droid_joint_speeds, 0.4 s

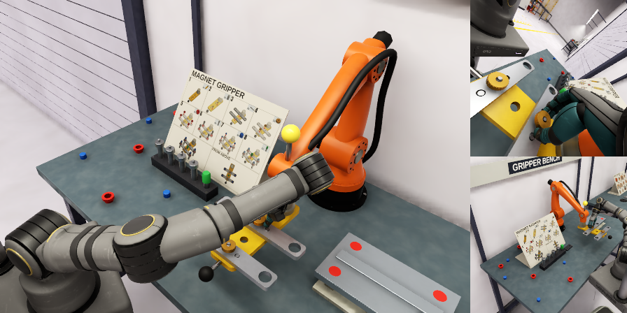R joints -120 -68 -95 60 -31 102 -95, 484 -123 170, 0 0 -100, -21 98 0, 27, tips 13 18 104, 18 58 106, 4 58 105. Torso joints 554. Base. Camera 123 -597 782, 42 68 -60, 86 -52 1

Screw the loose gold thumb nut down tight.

[0.00, 0.00, 0.00, 0.00, 0.00, 0.00, 0.00, 0.92, 0.003, 0.039, -0.012, 0.000, -0.025, -0.009, 0.000, -0.014, -0.005, 0.000, 0.000, 0.000, 0.000]
